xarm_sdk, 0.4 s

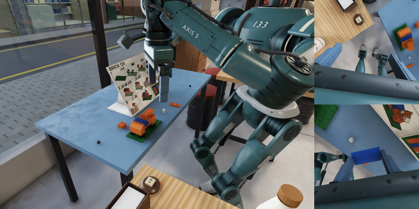R 352 -296 138, 0 0 -100, 18 -98 0, 63. L 512 169 359, 0 0 -100, 0 -100 0, 110. Base. Camera 634 619 575, -23 -84 -50, -97 26 0
right.set_servo_cartesian([351.7, -296.3, 138.5, 179.8, 0.2, 10.6])
right.set_gripper_position(485)
left.set_servo_cartesian([512.0, 168.9, 359.3, -180.0, 0.0, 0.0])
left.set_gripper_position(850)
base.move(0.0, 0.0, 0.0)

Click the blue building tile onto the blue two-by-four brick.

right.set_servo_cartesian([404.4, -228.4, 143.7, 180.0, 0.0, 24.4])
right.set_gripper_position(409)
left.set_servo_cartesian([512.1, 168.9, 359.1, -180.0, 0.0, 0.0])
base.move(0.0, -0.1, 0.0)
